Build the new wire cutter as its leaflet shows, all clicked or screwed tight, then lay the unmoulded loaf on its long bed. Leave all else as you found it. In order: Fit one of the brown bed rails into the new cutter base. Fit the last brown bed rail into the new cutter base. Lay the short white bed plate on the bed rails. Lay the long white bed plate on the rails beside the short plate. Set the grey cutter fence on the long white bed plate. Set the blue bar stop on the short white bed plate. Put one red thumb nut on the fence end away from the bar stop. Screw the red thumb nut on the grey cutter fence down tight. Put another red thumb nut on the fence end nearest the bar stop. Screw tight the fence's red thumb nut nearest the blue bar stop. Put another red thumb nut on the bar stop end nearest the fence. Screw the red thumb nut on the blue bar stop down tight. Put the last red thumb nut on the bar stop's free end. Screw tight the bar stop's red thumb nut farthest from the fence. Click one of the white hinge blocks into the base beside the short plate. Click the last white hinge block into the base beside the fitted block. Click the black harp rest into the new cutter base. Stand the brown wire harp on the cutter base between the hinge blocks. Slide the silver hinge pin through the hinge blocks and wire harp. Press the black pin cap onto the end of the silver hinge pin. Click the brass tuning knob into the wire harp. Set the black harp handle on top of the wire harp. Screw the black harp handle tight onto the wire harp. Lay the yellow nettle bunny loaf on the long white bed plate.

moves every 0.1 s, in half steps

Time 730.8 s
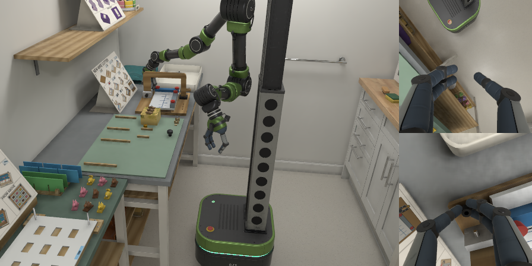C528 R415731844502600494596497471006t500487644i512507644m488514646e499641801 L520701596501600507573504432030t500524645i512477647m488477647e548658678

Rm500485494
Rm500484493
Rt500510496i500498500m500482493
Rt500508497m500483493
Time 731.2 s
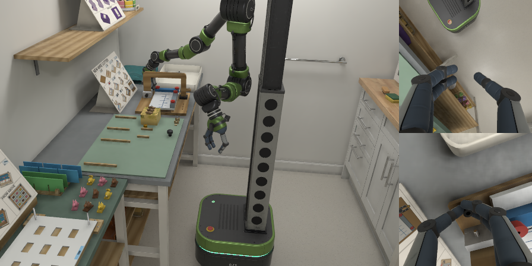C528 R415731844502600494596497471001t500489643i512500642m488515647e499641801 L520701596501600507573504432030t500524645i512477647m488477647e548658678

Ri500500501
Rt500507497i500501500m500485494
R501492498t500506498i500502501m500487495
R501482498t500504499i500503501m500488496
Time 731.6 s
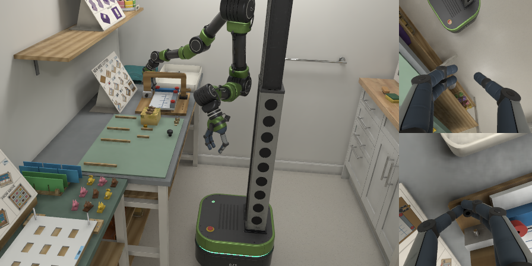C528 R415731844502600494596497471002t500489643i512501642m488515647e499641801 L520701596501600507573504432030t500524645i512477647m488477647e548658678

R503462499m500486495
R507442499
R518416496502498501500m500489496
R532388490503496499500t500504499i500502501m500490497
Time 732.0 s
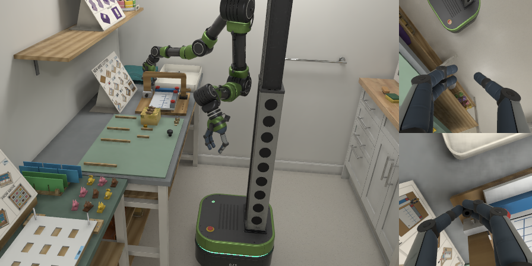C528 R416721844501600495596497471004t500487644i512503643m488514647e503644798 L520701596501600507573504432030t500524645i512477647m488477647e548658678

R546368481506492501500m500491497
R556358470509488500500t500503499i500502501
R561356455513484500500t500503499i500502501m500492497
R565360444516478499500t500502499i500503501m500493497
